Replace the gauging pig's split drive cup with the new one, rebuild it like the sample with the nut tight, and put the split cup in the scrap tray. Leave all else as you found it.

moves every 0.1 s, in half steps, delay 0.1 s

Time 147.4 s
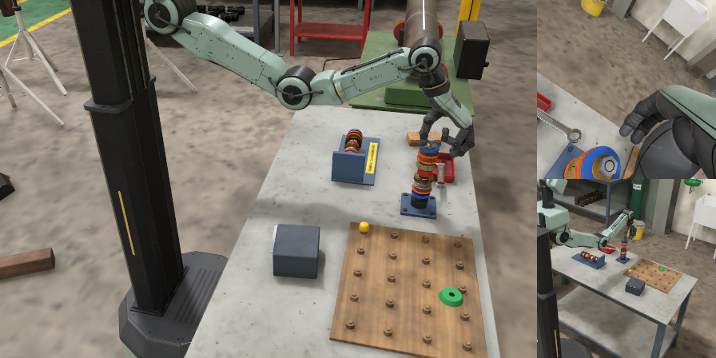C534 R611672537482598507595519475062t519515648i530596650m508596650r486548580e518641563

hold
R501500504
R500498517
R496498531499502498500t500502500i500498499m500499500
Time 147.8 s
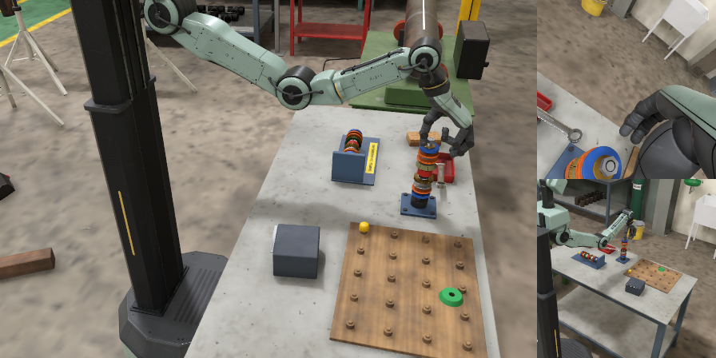C534 R611672539482598507595519475061t519516648i530596650m508596650r486548580e518641564

R492500524496510495500t500501500i500500499m500500501
R487500511495518491500t500505500i500498500m500498500r500500499
R487500505495522487500t500501500m500499500r501500500
R486500503493524486500t500504500i500495500m500495499r501500500
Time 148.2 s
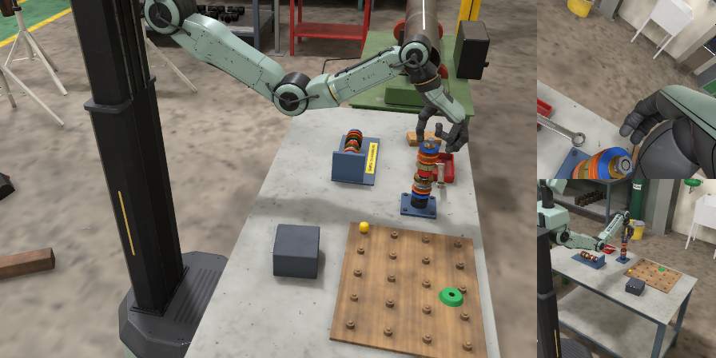C534 R609672542488599505593513465057t519519648i530594650m508595650r486548580e515647567

R486500503493524486500t500504500i500495500m500495500r500500501
R489498504493522487500t500506500i500495500m500494500r499500500
R491492503495518491500t500503500i500496500m500496500
R494486502495512493500t500503500i501495500m500495500
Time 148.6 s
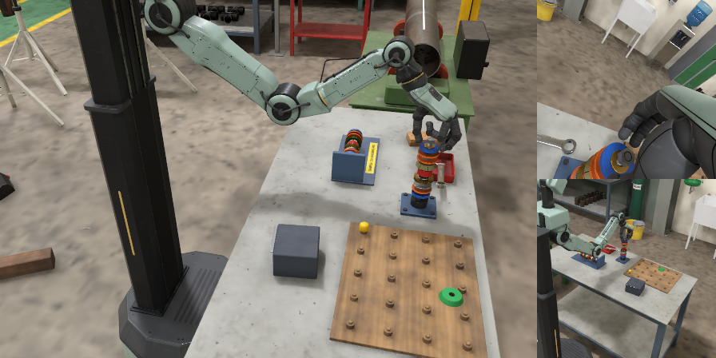C534 R607671543501600501585500448045t520524648i530588650m508589650r486548580e510658573

R497490499t500503500m500495500
Ri500497500
Rt500499500i499500500m501500500
Rt500503500i499498500m500499500r500500499
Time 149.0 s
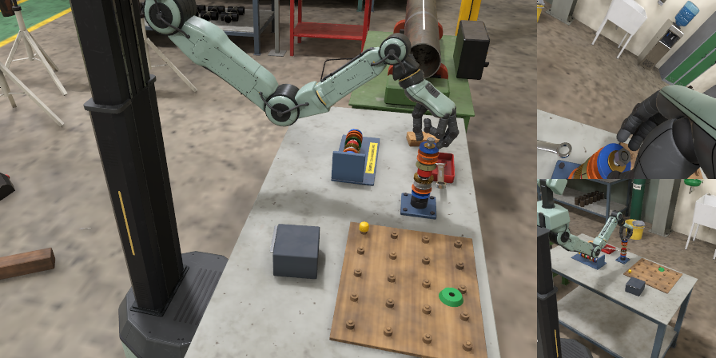C534 R607670543502600500584498446038t520527648i531584650m508584650r486548580e509659573

Rt500500501i500499500r501500500
Rt500504500i501495500m500495500
Rt500505500
Rt500506500i500495500m500495500
Rt500505500i500495500m500495500r499500500
